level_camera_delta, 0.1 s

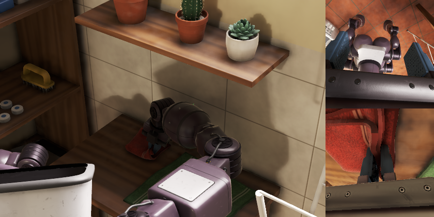R -50 1161 1426, -19 97 13, 82 23 -52, 8. L -359 1087 1074, 0 100 0, 99 0 12, 94. Camera 1988, -1 57 82, 100 2 0

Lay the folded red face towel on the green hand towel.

R498488497499504499498 L500499500500500500500
